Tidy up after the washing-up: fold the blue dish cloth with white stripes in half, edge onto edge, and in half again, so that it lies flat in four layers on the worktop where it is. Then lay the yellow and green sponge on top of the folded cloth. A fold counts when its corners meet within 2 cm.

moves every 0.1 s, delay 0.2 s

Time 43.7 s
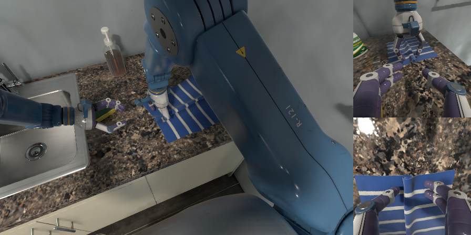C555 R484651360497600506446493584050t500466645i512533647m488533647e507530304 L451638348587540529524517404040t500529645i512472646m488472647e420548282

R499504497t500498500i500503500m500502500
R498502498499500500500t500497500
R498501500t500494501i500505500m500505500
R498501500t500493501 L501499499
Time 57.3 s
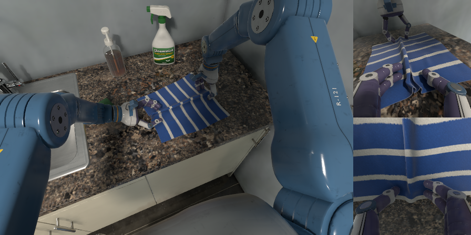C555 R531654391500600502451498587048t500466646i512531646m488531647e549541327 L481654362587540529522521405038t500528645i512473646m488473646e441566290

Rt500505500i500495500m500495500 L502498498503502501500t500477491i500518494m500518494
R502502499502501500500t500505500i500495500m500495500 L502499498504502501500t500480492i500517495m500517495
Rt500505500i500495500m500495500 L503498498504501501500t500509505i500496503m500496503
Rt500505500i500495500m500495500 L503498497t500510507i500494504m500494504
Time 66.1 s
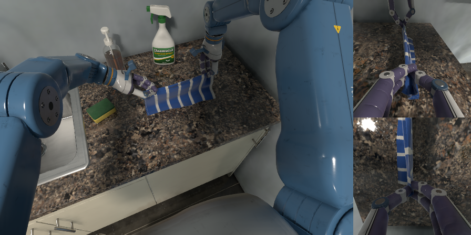C555 R531633396501600499459501591000t500491645i512503646m488502647e549534323 L478633372577561516522497402000t500503646i512501645m488494648e444555288

R495534508498500500500 L493527511499486504500
R497529503498500500500 L494521506500487502500
R499523496498500499500 L496514500500490501500
R502515489 L498507495
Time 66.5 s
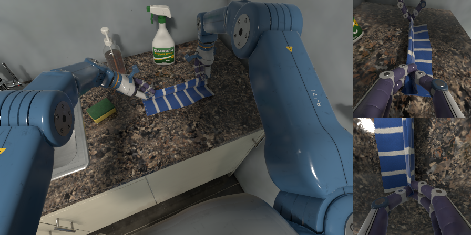C555 R527646405501600497459503591000t500491645i512503646m488502647e543551329 L474646380568569525538497408000t500503646i512501645m488494648e443566290

hold
hold
hold
hold
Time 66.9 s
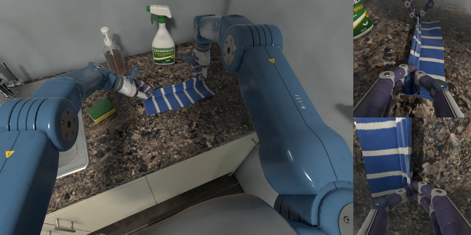C555 R526649409501600498459502591000t500491645i512503646m488502647e540560331 L472649385565569531546497411000t500503646i512501645m488494648e443570290

R507501475 L503493480499504499500
R509489472497500499500 L505484474499508499500
R511478470499500500500 L506476468500512498500
R511474468499500500500 L507475464499513497500
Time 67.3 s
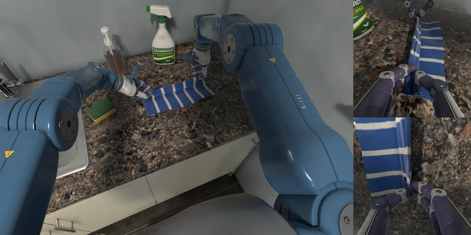C555 R526648409501600499459501591000t500491645i512503646m488502647e541558330 L473648384565569531545498411000t500503646i512501645m488494648e443568290

R511471469499500499500 L506473465499513496500
R511474469 L506474466500511495500
R510475468498500499500 L505474467501508493500
R509474470 L505474468501506492500
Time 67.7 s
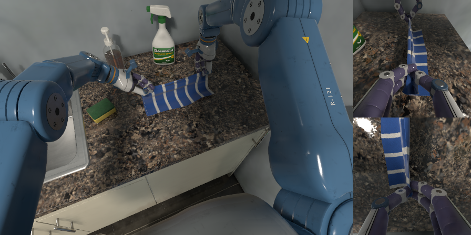C555 R528635402500600502459498591000t500491645i512503646m488502647e546539326 L474635377571567522529500404000t500503646i512501645m488494648e443557289

R509471471 L506474466501504492500
R509473470 L506476465501502491500
R509476469 L506477465502502490500
R509479468 L505479467502501489500
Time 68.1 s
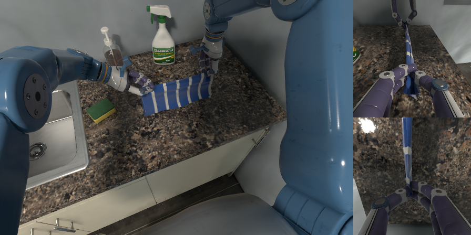C555 R530625390500600500459500591000t500491645i512503646m488502647e552524317 L476624367579559518522500402000t500503646i512501645m488494648e445543285

R509485470 L505486469502501490500
R508490474 L505491473502501492500
R506495485 L504495483501501495500
R505498494
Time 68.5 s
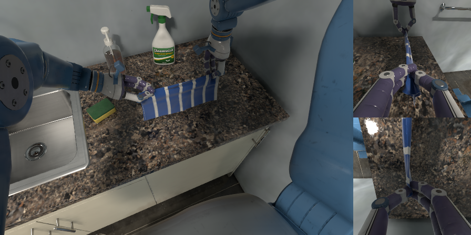C555 R533617378500600500459500591000t500491645i512503646m488502647e559514308 L478616354586547519522500402000t500503646i512501645m488494648e447533280

hold
R503500499500500500500
hold
hold
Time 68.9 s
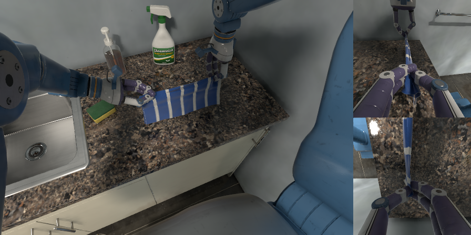C555 R533615374501600500459500591000t500491645i512503646m488502647e561513305 L479615351588544519522500402000t500503646i512501645m488494648e448532279

hold
hold
hold
hold
